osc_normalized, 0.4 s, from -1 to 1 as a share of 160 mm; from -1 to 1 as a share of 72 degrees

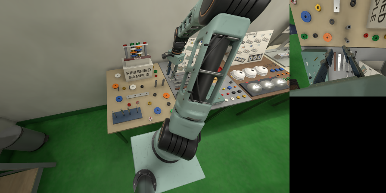R 484 -200 181, -2 0 -100, 96 28 -2, 38. Base. Camera -11 119 704, 54 -13 -83, -23 -97 0

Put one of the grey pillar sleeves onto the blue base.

[0.274, 0.090, -0.207, 0.000, 0.000, -0.183, 0.45, 0.000, 0.000, 0.000]
